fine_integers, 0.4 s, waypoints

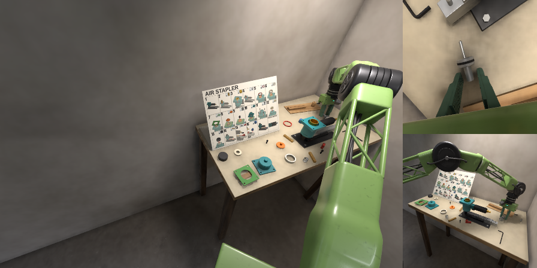R 1089 -135 8, -19 -9 -98, -45 89 0, 30. Base. Head 23 45. Camera 15 227 692, 65 28 -71, 40 -92 0
108857,-13460,834,6755,-28596,680,3028,0,0,0,4075,7836

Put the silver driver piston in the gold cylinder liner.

108856,-13460,828,6760,-28606,683,28,1,3,0,4075,7835
